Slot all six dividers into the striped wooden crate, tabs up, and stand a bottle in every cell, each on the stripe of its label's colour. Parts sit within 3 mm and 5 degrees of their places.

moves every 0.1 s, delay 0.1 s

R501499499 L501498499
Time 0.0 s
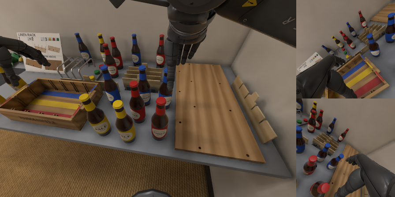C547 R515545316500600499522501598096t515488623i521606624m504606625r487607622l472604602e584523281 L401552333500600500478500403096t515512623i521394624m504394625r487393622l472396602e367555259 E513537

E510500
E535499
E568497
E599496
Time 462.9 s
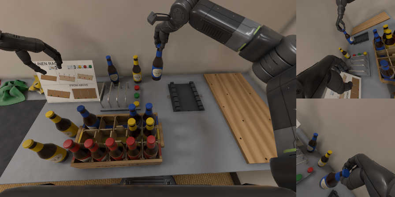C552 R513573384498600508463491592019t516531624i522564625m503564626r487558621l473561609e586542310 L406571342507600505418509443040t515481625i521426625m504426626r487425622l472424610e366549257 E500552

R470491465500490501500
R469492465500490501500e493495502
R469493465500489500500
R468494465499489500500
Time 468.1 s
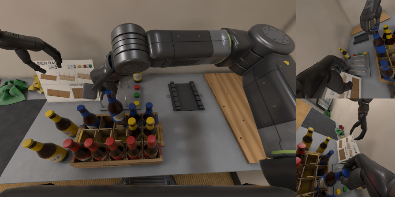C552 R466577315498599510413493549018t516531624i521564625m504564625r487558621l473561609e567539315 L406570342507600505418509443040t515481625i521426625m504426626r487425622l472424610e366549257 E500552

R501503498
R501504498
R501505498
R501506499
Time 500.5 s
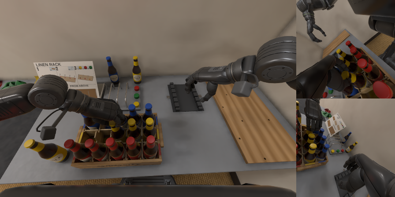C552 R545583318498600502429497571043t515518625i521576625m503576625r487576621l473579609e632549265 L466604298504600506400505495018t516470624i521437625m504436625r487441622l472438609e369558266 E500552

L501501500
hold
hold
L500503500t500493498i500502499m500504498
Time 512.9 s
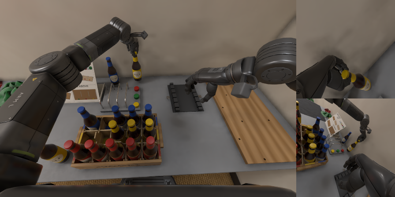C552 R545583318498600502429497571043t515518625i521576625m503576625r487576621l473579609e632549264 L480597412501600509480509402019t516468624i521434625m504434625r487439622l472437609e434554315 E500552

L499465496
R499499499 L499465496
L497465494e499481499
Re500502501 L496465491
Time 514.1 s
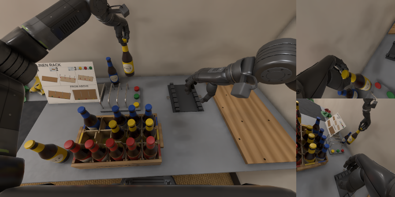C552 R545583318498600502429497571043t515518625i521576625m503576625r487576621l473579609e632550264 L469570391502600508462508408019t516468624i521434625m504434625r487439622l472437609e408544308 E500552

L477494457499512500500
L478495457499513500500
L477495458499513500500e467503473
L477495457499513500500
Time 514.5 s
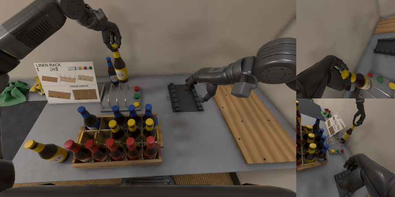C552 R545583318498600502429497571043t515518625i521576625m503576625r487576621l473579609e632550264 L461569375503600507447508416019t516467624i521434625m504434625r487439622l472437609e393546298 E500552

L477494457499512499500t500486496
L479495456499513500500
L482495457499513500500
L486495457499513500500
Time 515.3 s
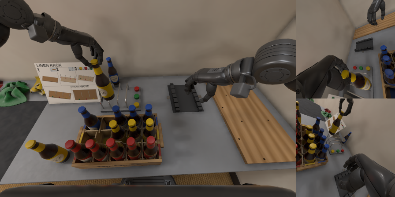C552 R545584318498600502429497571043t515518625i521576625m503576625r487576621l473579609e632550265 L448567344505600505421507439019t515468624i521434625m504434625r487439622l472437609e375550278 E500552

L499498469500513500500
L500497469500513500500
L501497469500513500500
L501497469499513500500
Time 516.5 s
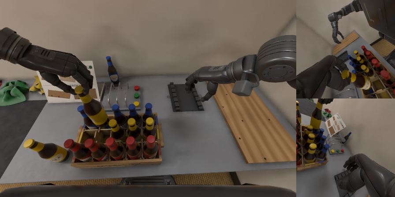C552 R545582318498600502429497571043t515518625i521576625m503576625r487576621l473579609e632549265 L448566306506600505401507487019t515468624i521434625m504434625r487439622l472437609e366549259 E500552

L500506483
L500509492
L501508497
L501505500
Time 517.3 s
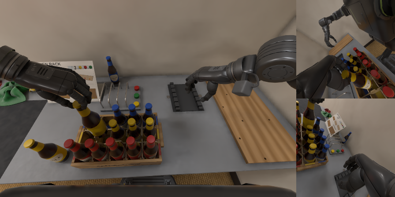C552 R545582318498600502429497571043t515518625i521576625m503576625r487576621l473579609e632549265 L448570298505600506400506495019t515468624i521434625m504433625r487439622l472437609e364550252 E500552

hold
hold
L502498501
L503499502
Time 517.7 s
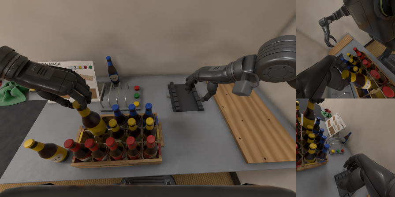C552 R545582318498600502429497571043t515518625i521576625m503576625r487576621l473579609e632549265 L448570298506600506400506495019t515468624i521434625m504433625r487439622l472437609e364550252 E500552

hold
L501498500
hold
hold
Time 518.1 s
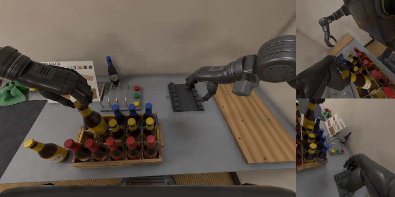C552 R545582318498600502429497571043t515518625i521576625m503576625r487576621l473579609e632549265 L449571298505600506400506496019t515468624i521434625m504433625r487439622l472437609e364550253 E500552

hold
hold
hold
hold
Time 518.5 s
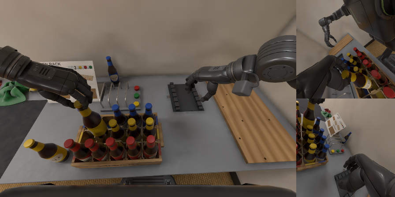C552 R545582318498600503429497571043t515518625i521576625m503576625r487576621l473579609e632549265 L449571298506600506400506496019t515468624i521434625m504433625r487439622l472437609e364550253 E500552

hold
L500499500
L500501500
L500504501
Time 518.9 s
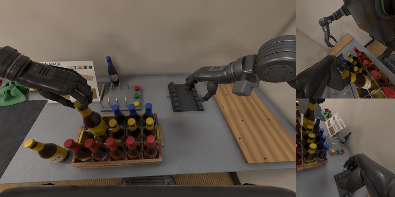C552 R545582318498600502429497571043t515518625i521576625m503576625r487576621l473579609e632549265 L449571298506600506400506496019t515468624i521434625m504433625r487439622l472437609e364550253 E500552

L500506501
L499506500t502487496i500510497m500506498
L499506500
L500506500
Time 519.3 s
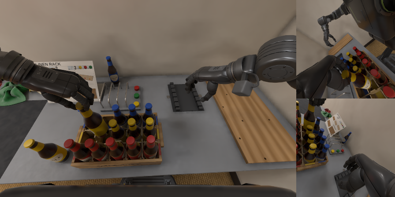C552 R545582318498600502429497571043t515518625i521576625m503576625r487576621l473579609e632549265 L448574298506600506400506496019t515468624i521434625m504433625r487439622l472437609e364550252 E500552

L500506500
L500504500
L499503501
hold
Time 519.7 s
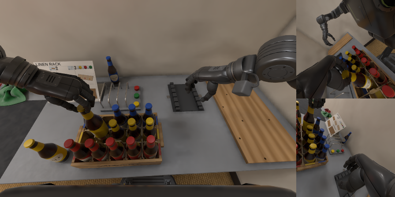C552 R545582318498600503429497571043t515518625i521576625m503576625r487576621l473579609e632549265 L448576298506600506400506496019t516468624i521434625m504434625r487439622l472437609e364551251 E500552

hold
hold
hold
hold
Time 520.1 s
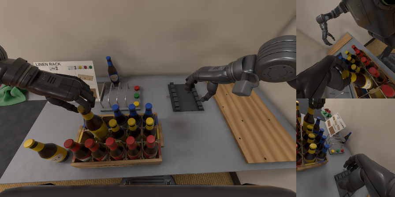C552 R545582318498600502429497571043t515518625i521576625m503576625r487576621l473579609e632549265 L448578299506600506400506496019t516468624i521434625m504434625r487439622l472437609e364551251 E500552

hold
hold
hold
L501499499
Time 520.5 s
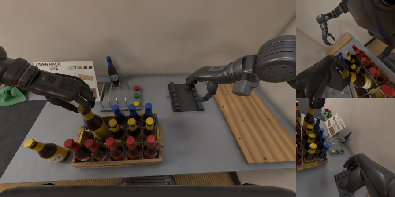C552 R545582318498600502429497571043t515518625i521576625m503576625r487576621l473579609e632549265 L448577299506600506400506496019t516468624i521434625m504434625r487439622l472437609e364551251 E500552

L501500499t500486496i500509498
L501502499
L500503500
L500504500
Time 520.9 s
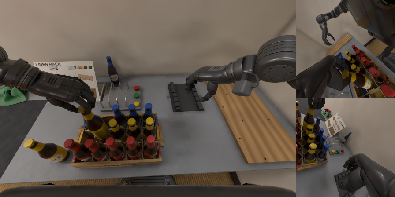C552 R545582318498600502429497571043t515518625i521576625m503576625r487576621l473579609e632549265 L448578299506600506400506495019t516468624i522435625m504434625r487439622l472437609e364551250 E500552

L501504499
L501505499
L501506499
L500507500
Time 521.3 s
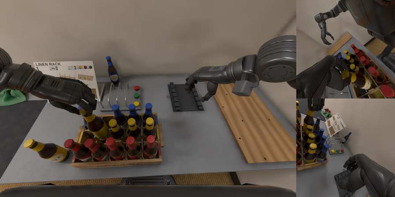C552 R545582318498600502429497571043t515518625i521576625m503576625r487576621l473579609e632549265 L448580298505600506400506496019t515468624i522435625m504434625r487439622l472437609e364551249 E500552

L500507500
L500505500
L501503500
hold
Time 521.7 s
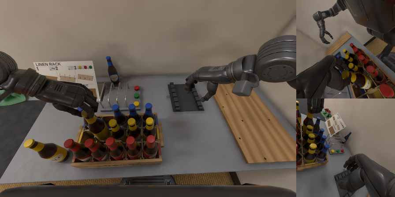C552 R545582318498600503429497571043t515518625i521576625m503576625r487576621l473579609e632549265 L448584298505600506400506496019t515468624i522435625m504434625r487439622l472437609e364552249 E500552

hold
hold
hold
hold
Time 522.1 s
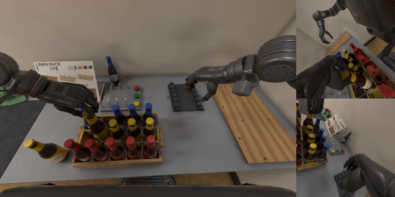C552 R545582318498600503429497571043t515518625i521576625m503576625r487576621l473579609e632549265 L448585298506600506400506495019t515468624i522435625m504434625r487439622l472437609e363552249 E500552

hold
hold
hold
L500499500
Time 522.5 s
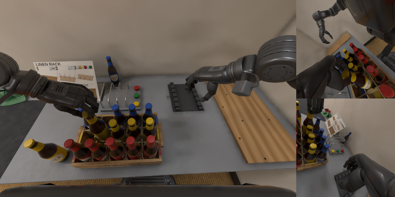C552 R545582318498600502429497571043t515518625i521576625m503576625r487576621l473579609e632549265 L448585298506600506400506496019t515468624i522435625m504434625r487439622l472437609e363552249 E500552

L500500500
L500501500
L500502500
L500503499
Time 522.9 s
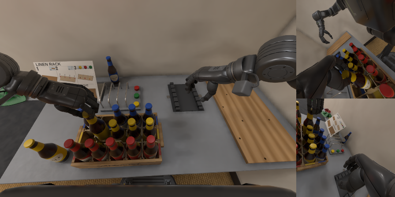C552 R545582318498600503429497571043t515518625i521576625m503576625r487576621l473579609e632549265 L448586298506600506400506496019t515468624i522435625m504434625r487439622l472437609e363552248 E500552

L500503499
L500502500
L500502500
L500501500
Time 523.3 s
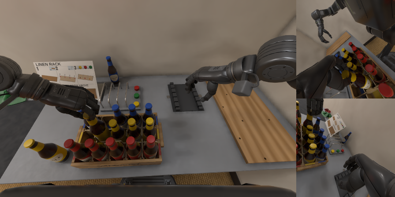C552 R545582318498600503429497571043t515518625i521576625m503576625r487576621l473579609e632549265 L448588298505600506400506496019t515468624i522435625m504434625r487439622l472437609e363552248 E500552

L500500500
L501499500
Lt502486496i498509497
hold
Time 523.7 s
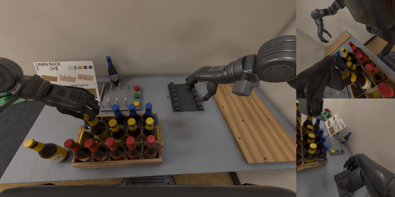C552 R545582318498600503429497571043t515518625i521576625m503576625r487576621l473579609e632549265 L448589298506600506400506495019t515468624i522435625m504434625r487439622l472437609e363552247 E500552

hold
hold
hold
hold
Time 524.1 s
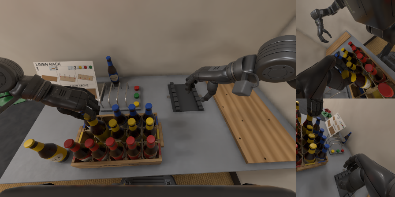C552 R545582318498600503429497571043t515518625i521576625m503576625r487576621l473579609e632549265 L448589298506600506400506495019t516468624i521434625m504434625r487439622l472437609e363552247 E500552

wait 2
L500500500
L500504500
L500507499
L500509499
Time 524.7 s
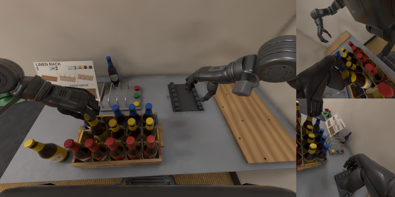C552 R545582318498600503429497571043t515518625i521576625m503576625r487576621l473579609e632549265 L448590298506600506400506496019t516468624i521434625m504434625r487439622l472437609e363552247 E500552

L500510499
L500511499
L500511500t500486495
L500511500
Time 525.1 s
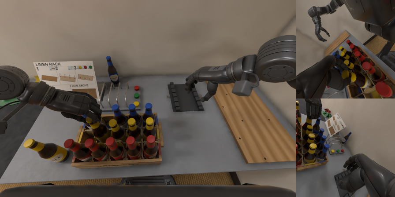C552 R545582318498600503429497571043t515518625i521576625m503576625r487576621l473579609e632549265 L448595298506600506400506496019t516468624i521434625m504434625r487439622l472437609e363553246 E500552

L500511500
L500510500
L500508500
L500505500
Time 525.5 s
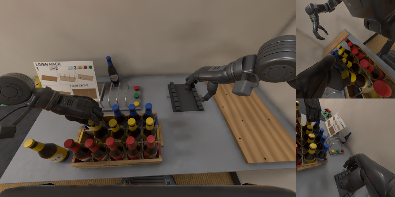C552 R545582318498600503429497571043t515518625i521576625m503576625r487576621l473579609e632549265 L448600298506600506400506496019t515468624i521435625m504434625r487439622l472437609e363553246 E500552

hold
L500499500
hold
hold
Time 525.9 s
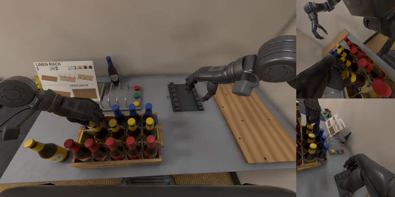C552 R545582318498600503429497571043t515518625i521576625m503576625r487576621l473579609e632549265 L448602298506600506400506496019t515468624i521435625m504434625r487439622l472437609e363553246 E500552

hold
hold
hold
hold
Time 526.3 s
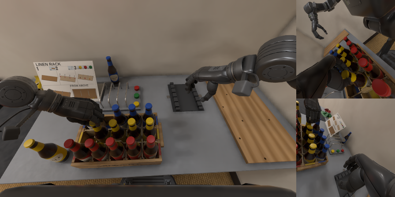C552 R545582318498600503429497571043t515518625i521576625m503576625r487576621l473579609e632549265 L447602298506600506400506495019t515468624i521435625m504434625r487439622l472437609e363553246 E500552

hold
L501498500
L501499500
L501500500
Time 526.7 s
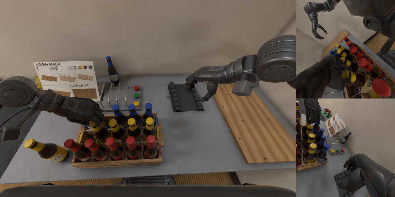C552 R545582318498600503429497571043t515518625i521576625m503576625r487576621l473579609e632549265 L448602298506600506400506495019t515468624i521435625m504434625r487439622l472437609e363553246 E500552

L501501500
L501502501
L501502501
L501501500
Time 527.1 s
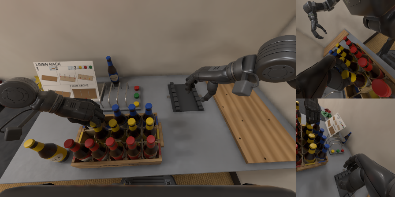C552 R545582318498600503429497571043t515518625i521576625m503576625r487576621l473579609e632549265 L448603298506600506400506496019t515468624i521435625m504434625r487439622l472437609e363554246 E500552

L501501499t500487496
L501501499
L501501500
L501501500
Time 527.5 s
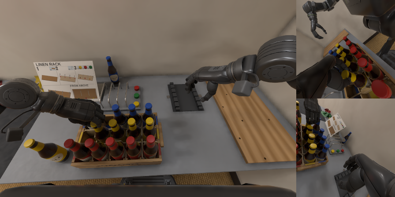C552 R545582318498600503429497571043t515518625i521576625m503576625r487576621l473579609e632549265 L448604298506600506400506496018t515468624i521435625m504434625r487439622l472437609e363554246 E500552

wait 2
L501503501t500493498i500504499m500503499
Lt500499500i500500501m500501500
Lt500501500i500499500m500499500r500499500l500499500
Lt500501500i500498500m500498500r500498500l500498500
Lt500502500i500498499m500497500r500497500l500497500
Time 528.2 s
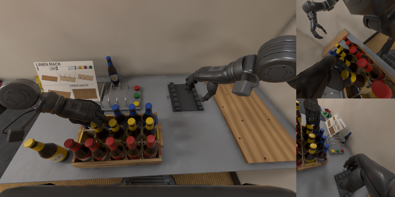C552 R545582318498600503429497571043t515518625i521576625m503576625r487576621l473579609e632549266 L448604298506600506400506495021t515470624i521434626m503434625r487439622l472436609e363554247 E500552

L500500500t500502500i500497500m500497500r500496500l500496500
Lt500510500i500492500m500492500r500488500l500489500
Lt500511500m500494500r500490500l500489500
Lt500508500i500496500r500492500
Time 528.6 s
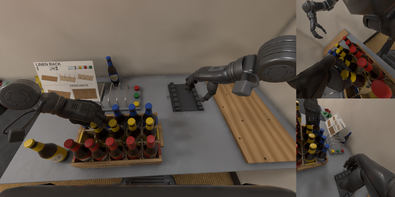C552 R545582318498600503429497571043t515518625i521576625m503576625r487576621l473579609e632549265 L448604298506600506400506495029t515474624i521430625m503430625r487433622l472431609e363554246 E500552

Lt500503500
hold
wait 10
L500494501
L500488500
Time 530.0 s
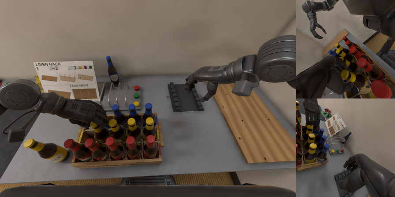C552 R545582318498600503429497571043t515518625i521576625m503576625r487576621l473579609e632549265 L448604298506600506400506496041t515481624i521426625m503425625r487425622l472423609e363554246 E500552

L501482501
L501478501
L501475501
L500475503e500494503
